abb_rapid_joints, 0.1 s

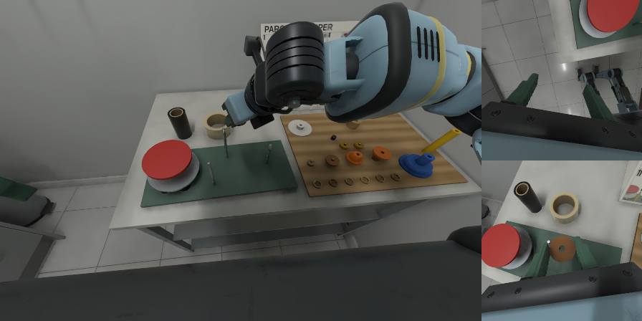R joints 126 30 -84 119 -116 76 -117, 521 -24 184, 54 31 -78, 49 -87 0, 43. L joints 131 77 -65 134 -66 109 -141, 339 328 241, 9 -4 -99, -38 -92 0, 80. Torso joints 353. Base. Head -5 54. Camera 205 -6 443, 58 -5 -81, -8 -100 0
T_ROB_R: MoveAbsJ [126.2,30.2,-84.3,119.0,-115.8,75.8,-117.2], vmax, fine, tool0;
T_ROB_R: g_MoveTo 43.1;
T_ROB_L: MoveAbsJ [131.4,77.2,-64.7,133.8,-66.1,108.7,-140.8], vmax, fine, tool0;
T_ROB_L: g_MoveTo 80.0;
Set_torso [352.9];
Set_base [0.0,0.0,0.0];
Set_head [-4.6,54.4];

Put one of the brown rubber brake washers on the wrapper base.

T_ROB_R: MoveAbsJ [124.7,26.3,-85.2,116.3,-118.1,74.1,-117.8], vmax, fine, tool0;
T_ROB_R: g_MoveTo 37.3;
Set_base [0.0,0.1,0.0];
